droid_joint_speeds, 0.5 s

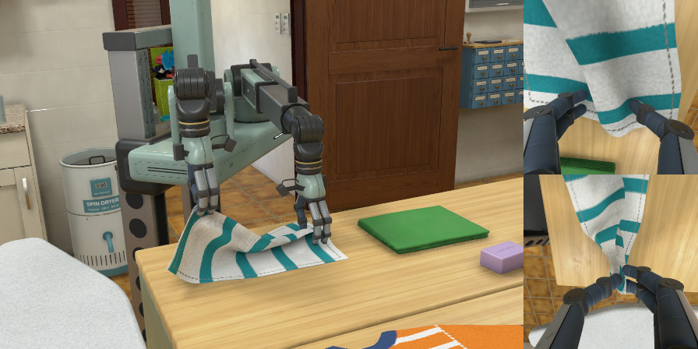R joints 62 103 86 0 -103 -23, 283 -607 999, 0 0 -100, 78 -63 0, 0, tips 0 7 141, 12 24 146, -12 24 146. L joints -55 88 246 0 -87 12, 437 -378 867, 1 -1 -100, -73 68 -2, 58, tips 0 34 145, 12 -40 146, -12 -42 146. Torso joints 624. Camera 853 -1560 1404, -39 87 -30, 92 40 -4

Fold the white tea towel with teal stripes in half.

[0.00, 0.00, 0.000, 0.00, 0.00, 0.00, 1.00, 0.000, 0.000, 0.000, 0.000, 0.000, 0.000, 0.000, 0.000, 0.000, 0.00, 0.00, 0.000, 0.00, 0.00, 0.00, 0.56, 0.000, -0.005, -0.001, 0.000, 0.005, 0.000, 0.000, 0.004, 0.000, 0.000]
